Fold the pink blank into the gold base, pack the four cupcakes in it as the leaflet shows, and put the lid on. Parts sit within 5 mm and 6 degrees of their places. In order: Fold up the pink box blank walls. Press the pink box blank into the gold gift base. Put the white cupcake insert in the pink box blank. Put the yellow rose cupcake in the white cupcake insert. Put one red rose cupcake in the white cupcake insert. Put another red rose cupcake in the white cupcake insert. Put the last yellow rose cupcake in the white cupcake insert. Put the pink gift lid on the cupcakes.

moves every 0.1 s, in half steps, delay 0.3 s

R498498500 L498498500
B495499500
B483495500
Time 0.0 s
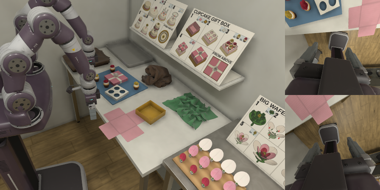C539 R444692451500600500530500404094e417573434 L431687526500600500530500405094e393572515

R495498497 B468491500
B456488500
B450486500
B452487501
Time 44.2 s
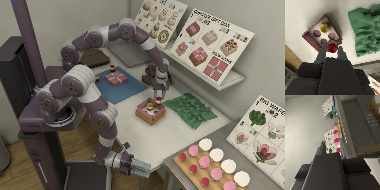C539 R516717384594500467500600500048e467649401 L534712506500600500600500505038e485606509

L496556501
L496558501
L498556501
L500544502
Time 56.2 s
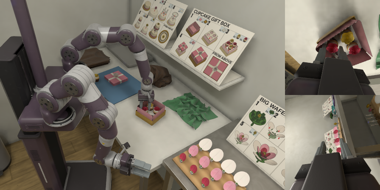C539 R516717384594500467500600500048e467649401 L514734504500600500600500506052e485613506

L498498501500500500497
L498498501
hold
hold
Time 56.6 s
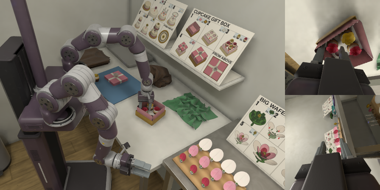C539 R516717384594500467500600500048e467649401 L514734504500600500600500506048e485614506

hold
L498464501
L495432505
L479420520
L460428540500500500500
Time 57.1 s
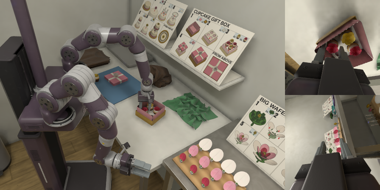C539 R516717384594500467500600500048e467649401 L514734504499600500600501506045e484612506

L439456560
L423486572500500500509
L416502579
L415502581
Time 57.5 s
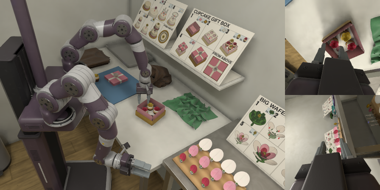C539 R516717384594500467500600500048e467649401 L509719509501600500600499505045e477598512

L415502583
L415504581
L413504580
L413500580
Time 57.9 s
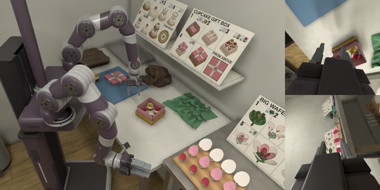C539 R516717384594500467500600500048e467649401 L494719524501600500600499505054e473595521

L415500581
L416502579
L420502580
L423498583
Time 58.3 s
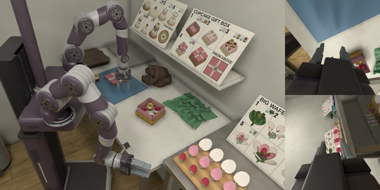C539 R516717384594500467500600500048e467649401 L474719543501600500600499505054e464593540

L421498584
L419498584
L419496584
L420496586
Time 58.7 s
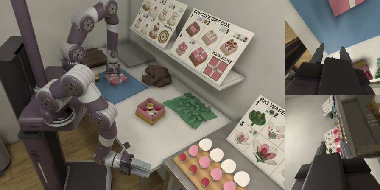C539 R516717384594500467500600500048e467649401 L457721559501600500600499505054e451594557

L420496588
L420494588
L423494583
L434494573
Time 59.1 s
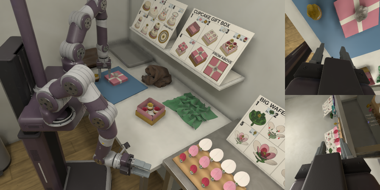C539 R516717384594500467500600500048e467649401 L440722576501600500600499505054e435595572

L458492548
hold
hold
hold
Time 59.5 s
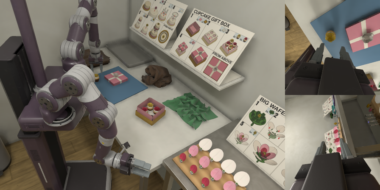C539 R516717384594500467500600500048e467649401 L425722591500600500600500506054e423595578

hold
hold
hold
hold
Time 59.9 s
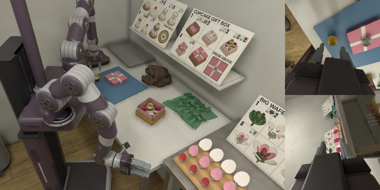C539 R516717384594500467500600500048e467649401 L425721592500600500600500505054e422595578

L499498498
hold
hold
L500526500
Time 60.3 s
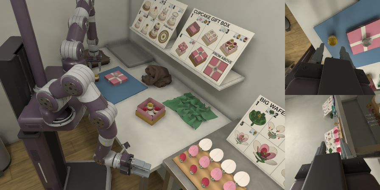C539 R516717384594500467500600500048e467649401 L424721592500600500600500505054e422595578

L500550500
L500552498
L499538498500500500496
L497520495
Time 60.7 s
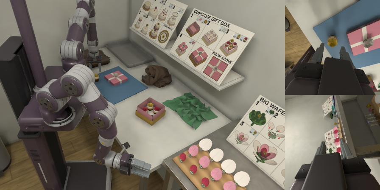C539 R516717384594500467500600500048e467649401 L425726592500600500600500505054e423600581

L497506495502500500496
Le499502494
L499500498500500500496
hold
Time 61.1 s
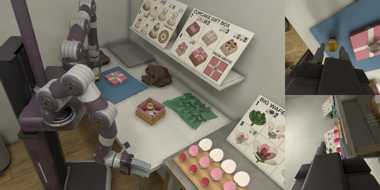C539 R516717384594500467500600500048e467649401 L424732592500600500600500506046e423605584

L498498500500500500496
hold
L500498498500500500496
L500498498
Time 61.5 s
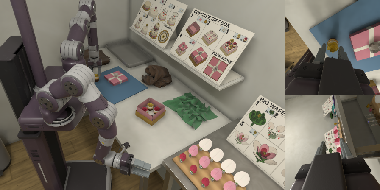C539 R516717384594500467500600500048e467649401 L424732592500600500600500505039e423606584

hold
hold
L499464498
L499428498
L501404494
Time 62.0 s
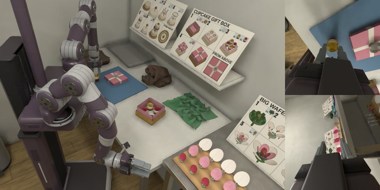C539 R516717384594500467500600500048e467649401 L424732592500600500600500505039e423606584

L509402488
L532428460
L558464436
L574490423
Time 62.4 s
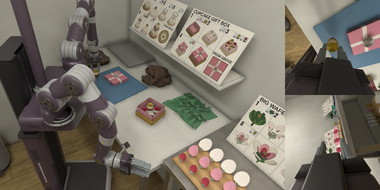C539 R516717384594500467500600500048e467649401 L425717591500600501600500505039e423590574

L580500420
L580502420500500498500
L579500420
L580498424
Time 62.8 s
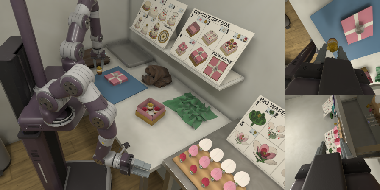C539 R516717384594500467500600500048e467649401 L437711578499600500600501506039e435585565

L583494427
L583492425
L581490425
L581490425
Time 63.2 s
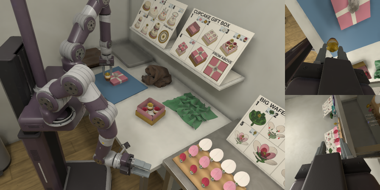C539 R516717384594500467500600500048e467649401 L454712562500600501600500506039e452585555

R498498500 L583492425
L584492423
L585492426
L585490426
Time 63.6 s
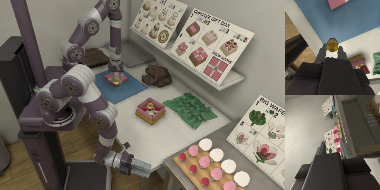C539 R516717384594500467500600500048e467649401 L470712545500600501600500506039e465585539

L584492423
L580500420
L578502422
L578502424
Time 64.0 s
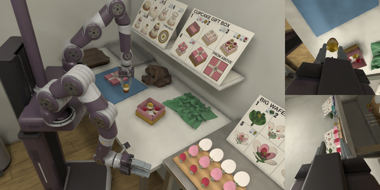C539 R517717384594500467500600500048e467649401 L488711530500600501600500506039e471586523

L578500424
L578498424e520530451
L578500424e519536453
L573500427e521538456
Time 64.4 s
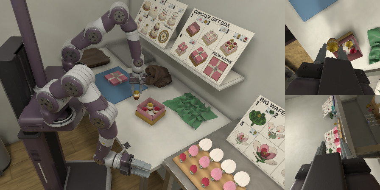C539 R517717384594500467500600500048e467649401 L505712513499600501600500506039e477591511

L563500435e519536461
L538500460e512524476
L514500485e504510491
Le500502498
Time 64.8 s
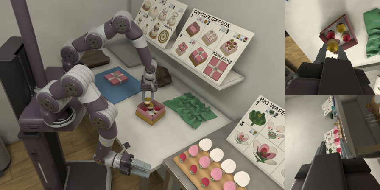C539 R516717384594500467500600500048e467648401 L520712498499600501600500506039e481599502

hold
hold
hold
hold
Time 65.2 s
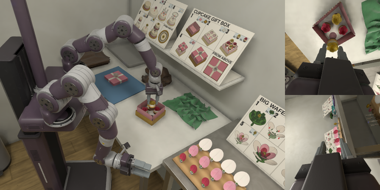C539 R516717384594500467500600500048e467649401 L524712494500600501600500506039e481600501

L497498503
hold
hold
hold
L500518500
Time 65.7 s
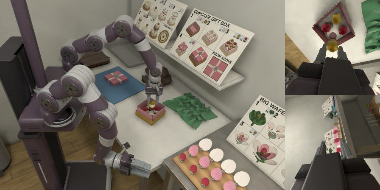C539 R517717384594500467500600500048e467649401 L524712495500600501600500506039e481600501

L502540499
L500556500
L498562500498500500500
L498562500
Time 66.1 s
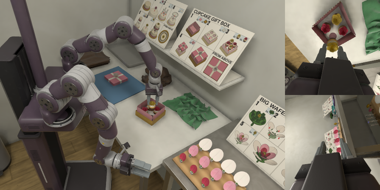C539 R516717384594500467500600500048e467649401 L524716494500600501600500506039e483603501

L498558501
L498544501
L498530501500500498514
L498514501500500500507
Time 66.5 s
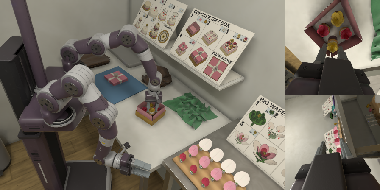C539 R517717384594500467500600500048e467649401 L524729494499600500600501506039e487613500

L498504500
hold
hold
hold
